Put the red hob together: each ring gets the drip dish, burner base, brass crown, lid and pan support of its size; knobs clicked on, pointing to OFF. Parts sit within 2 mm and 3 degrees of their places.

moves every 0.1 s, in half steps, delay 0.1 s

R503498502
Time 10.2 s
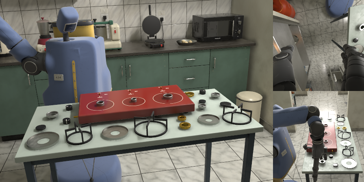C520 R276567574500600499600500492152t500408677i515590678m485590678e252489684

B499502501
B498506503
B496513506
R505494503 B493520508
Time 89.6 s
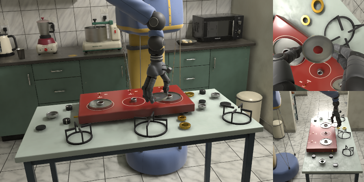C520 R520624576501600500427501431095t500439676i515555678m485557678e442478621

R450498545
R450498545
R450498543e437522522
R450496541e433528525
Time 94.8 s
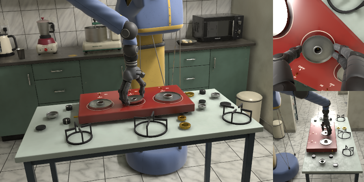C520 R491635600501600501427501431096t500437676i515556678m485557678e407491637

Rt500497500i500503500m500503500
Rt500496500i500504500m500504500
Rt500490500i500513500m500512500
Rt500491500i500515500m500513500
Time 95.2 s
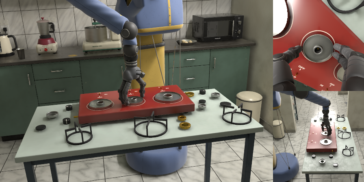C520 R491635600501600501427501431104t500433676i515560678m485561678e407490637

Ri500511500
hold
hold
hold
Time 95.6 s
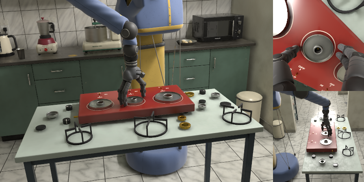C520 R491635600501600501427501431124t500426676i515572678m485572678e407490637

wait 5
R501494503
R501488503
R501480503
R501470503
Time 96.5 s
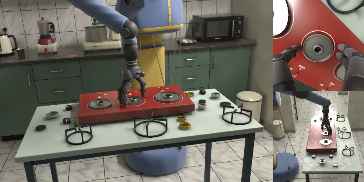C520 R491634600501600501427501431124t500426676i515573678m485573678e407490637

R502462501
R503458502
R503470502
hold
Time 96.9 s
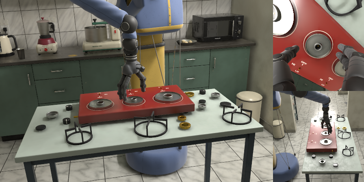C520 R491627600501600500427501431124t500426676i515573678m485573678e405487638

hold
hold
R501492503t500507500i500497500m500496500
R503484504t500515500i500489500m500489500
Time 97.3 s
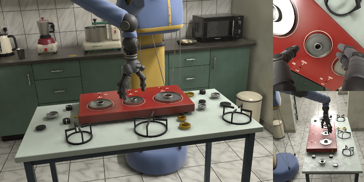C520 R491627600501600501427501431124t500426676i515573678m485573678e405487638

R510476503500506500500t500513500m500488500
R517474503500516500500i500489500m500488500
R529480502499526502500i500489500m500488500
R539488504499534502500t500503500i500489500m500488500
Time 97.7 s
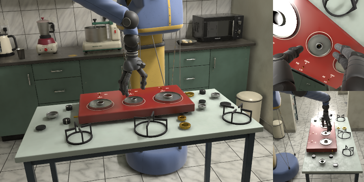C520 R493622600501600500422501437097t500439676i515560678m485559678e405486638

R548492504500538500500t500505500i500489500m500488500e534502480
R548496504500540500500t500508500i500489500m500489500e537502479
R548496504500540500500t500509500i500490500m500495500
R547494501500538500500t500510500i500495500m500496500
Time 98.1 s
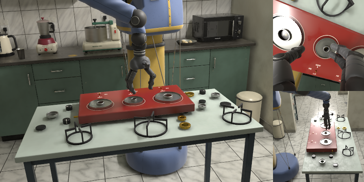C520 R503622600500600500408500461077t500446676i515546678m485545678e412486634

R548496504500538500500t500501500
R549498507500538500500t500505500i500495499m500493499
R550498505500540500500t500505500i500498500m500499500
R546498503500540500500t500505500
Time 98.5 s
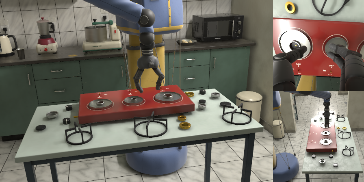C520 R513622600500600500401500489065t500452677i515541678m485540678e420487630

R546498503500538500500i500499500m500499500
R546498503500538500500t500502500i500501500m500501500e537508484
R548496504500538500500t500501500e537506484
R548496504498538499500i500501500e537508487
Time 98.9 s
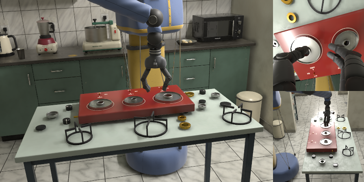C520 R523622599500600501402500518062t500456677i515541678m485541678e428489626

R545498505499538502500
R545496502500538500500
R549496502500538500500
R550498505500540500500
